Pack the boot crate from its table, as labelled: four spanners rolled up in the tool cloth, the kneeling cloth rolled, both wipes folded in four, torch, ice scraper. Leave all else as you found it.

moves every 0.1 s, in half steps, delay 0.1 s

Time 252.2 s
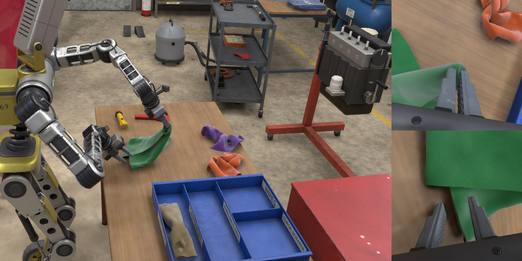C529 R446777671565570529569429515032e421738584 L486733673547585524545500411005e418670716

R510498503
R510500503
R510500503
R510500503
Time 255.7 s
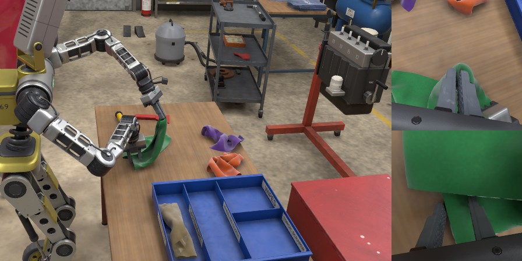C529 R452780672510598518597486522032e430729592 L480732688550585483467500406005e406671751

R501504498497500510500 L497500510500512500500e493500510
hold
hold
L500502500500500500500
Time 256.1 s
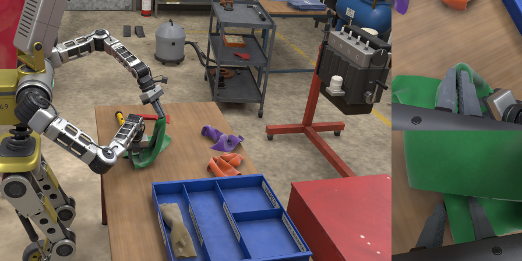C529 R452780672501599517597495522032e431729594 L479732691548585477458500409005e404672754

hold
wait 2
R501506498500500497500
R501508498501500488500
R502512497504500478500
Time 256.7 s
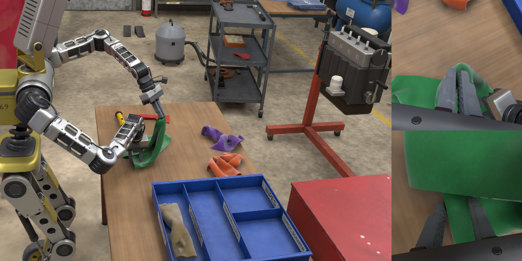C529 R453780672502599517597494522032e431729594 L479733691548585477458500409005e404672754

R504512498506500472500
R504510498507502473495
R503508500506502482500e496502485
R506508499502500491490
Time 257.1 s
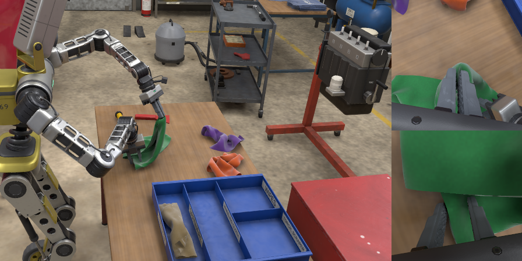C529 R453781672519596521595476521027e429730590 L479732691548585477458500409005e404672754

R507510500499500494490
R507508500501500496497
R507506500501500496500
R507506500501500496494
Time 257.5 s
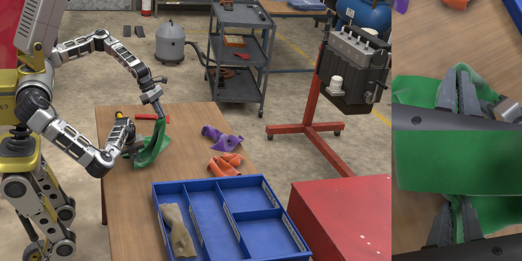C529 R454781672525595522593471521015e429730589 L479733691548585477458500409005e404672754

R507506500
R507506500500500500496
R507504500500500500500
R506504499
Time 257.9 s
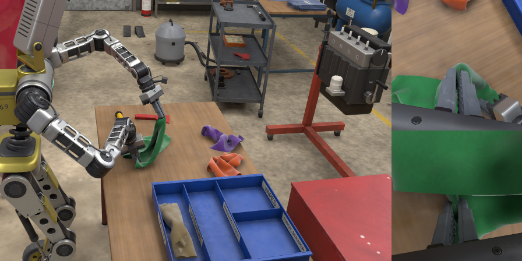C529 R455780672526594522593469521006e429730589 L479733691548585477458500409005e404672754

hold
R503506500
hold
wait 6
R503478490502500497500 L497484508500500497500
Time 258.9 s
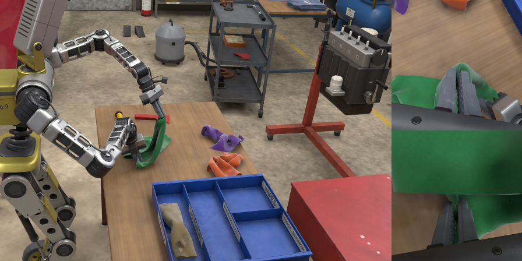C529 R456780672526594522593469521006e429730589 L479733691548585477458500409005e404672754

R504452478504498495500 L493468517
R506438472506498495500 L490460520498500496500
R505438474506498495500 L489460519
R505438476506498495500 L490462520500500497500
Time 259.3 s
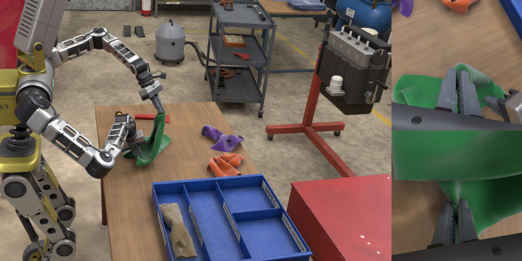C529 R457772669529593525592466521006e430727584 L478727693550584477458500409005e401670757

R505438479506498495500 L489462519500500497500
R511436485506498495500 L490462517498500496500e478484516
R514436491508496493500 L490460520498500496500e475482517
R518432496509496494500 L489462522
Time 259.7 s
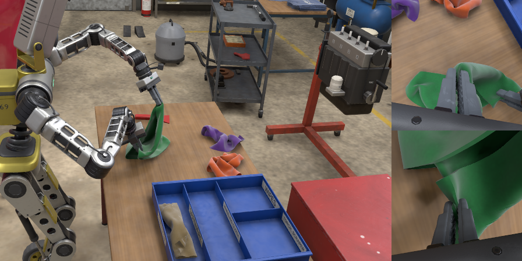C529 R458759664532590530590462521006e431722578 L476719697552582476458500409005e396667761

R518432496509496494500 L489462522500502497500
R518432496509496494500 L489462519498502496500
R516434495509496494500 L489460519498500496500
R517432497508496493500 L487460521
